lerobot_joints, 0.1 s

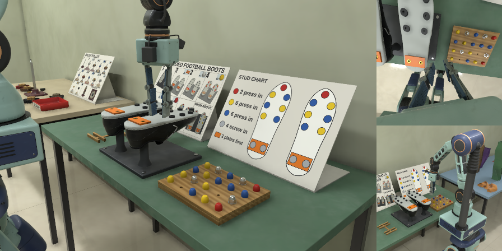R joints 3 14 -7 122 3 43 -38, 412 -61 192, 0 1 -100, 44 -90 -1, 28. Torso joints 380. Base. Camera -37 -772 404, 58 76 -30, 79 -61 0
{"j1.pos": 3.4, "j2.pos": 14.4, "j3.pos": -6.7, "j4.pos": 122.3, "j5.pos": 3.1, "j6.pos": 43.5, "j7.pos": -38.1, "grip.pos": 21, "t1.pos": 380.0, "forward.pos": 0.0, "left.pos": 0.0, "turn_left.pos": 0.0}

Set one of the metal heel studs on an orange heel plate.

{"j1.pos": 10.3, "j2.pos": 18.7, "j3.pos": -4.9, "j4.pos": 120.0, "j5.pos": 2.0, "j6.pos": 41.4, "j7.pos": -59.3, "grip.pos": 21, "t1.pos": 379.9, "forward.pos": 0.0, "left.pos": -0.1, "turn_left.pos": 0.0}
